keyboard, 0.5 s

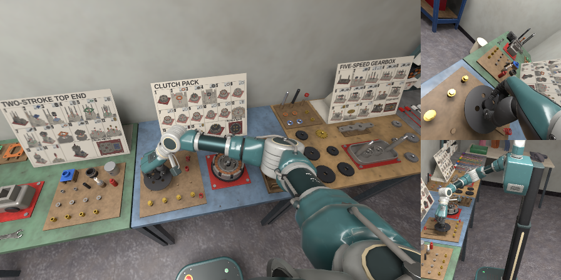R -211 650 314, -1 100 4, -96 0 -27, 11, tips 15 29 124, 15 66 125, 7 44 67, -10 40 59, -21 40 54. Base. Head -11 53. Camera 1525, 0 80 60, 100 0 0

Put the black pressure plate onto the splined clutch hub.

> d97 r41 w22 k1 e2 x11 middle 0 1 -4 ring 0 1 -2 little -1 2 -3
